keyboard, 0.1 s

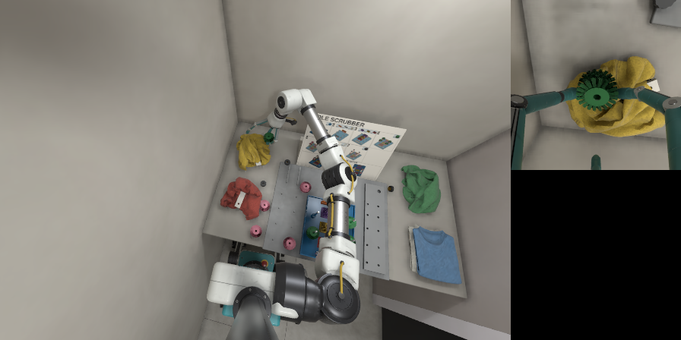R 50 903 587, -27 96 5, -57 -11 -81, 97, tips 0 -32 201, 29 21 201, -83 48 200. Base. Camera 1793, 0 92 40, 100 0 0

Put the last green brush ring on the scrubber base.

> d1 r6 s5 x15
